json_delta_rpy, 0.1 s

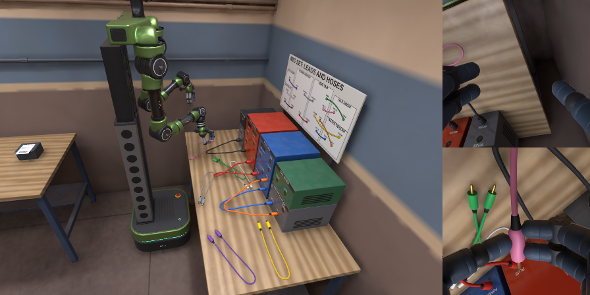R 420 -26 143, 52 5 -85, 51 78 36, 8, tips 0 -12 128, 12 13 130, -12 13 130. L 331 393 275, 19 -9 -98, 42 91 0, 70, tips 0 44 144, 12 -43 145, -12 -43 145. Base. Camera 160 -1420 1061, 19 80 -56, 98 -20 4

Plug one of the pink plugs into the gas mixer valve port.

{"right": {"position": {"x": 6.8, "y": -2.5, "z": 9.7}, "rotation": {"roll": -1.8, "pitch": -1.3, "yaw": 1.4}, "grip": 0.00}}
